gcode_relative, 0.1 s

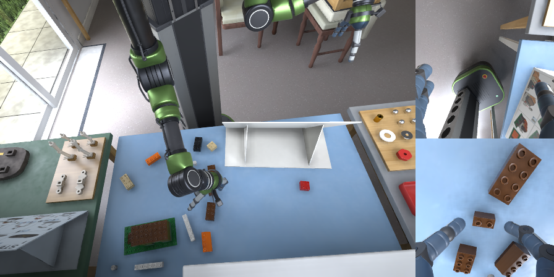R 396 -275 38, 0 0 -100, -14 -99 0, 83, tips 0 -34 145, 12 100 131, -12 33 147. L 328 441 262, 0 0 -100, 82 -58 0, 126, tips 0 75 145, 12 -74 147, -12 -74 147. Base. Camera 634 -374 863, -46 24 -86, 60 79 -10

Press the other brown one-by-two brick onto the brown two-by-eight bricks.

T1 G91 G1 X0.3 Y0.2 Z-2.3 A0.0 B0.0 C0.0 S83.4
